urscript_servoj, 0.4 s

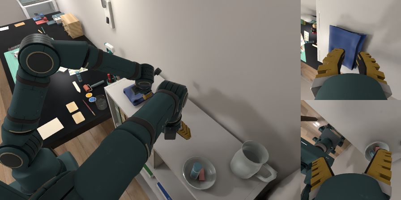R joints -14 16 5 103 -22 70 -25, 485 -122 146, 0 0 -100, 80 -60 0, 87. L joints -32 33 -22 98 -43 56 35, 587 172 64, 20 41 -89, 2 -91 -42, 31. Torso joints 148. Camera 250 -358 689, 39 55 -74, 80 -60 -2
servoj([-0.2444, 0.2734, 0.0860, 1.7959, -0.3776, 1.2180, -0.4397]) # right
rq_move(0) # right
servoj([-0.5519, 0.5810, -0.3909, 1.7125, -0.7422, 0.9748, 0.6187]) # left
rq_move(166) # left
set_torso([0.148])

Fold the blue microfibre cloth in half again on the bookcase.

rq_move(2) # right
servoj([-0.5936, 0.3310, -0.3316, 1.8128, -0.6199, 1.0565, 0.5599]) # left
rq_move(1) # left
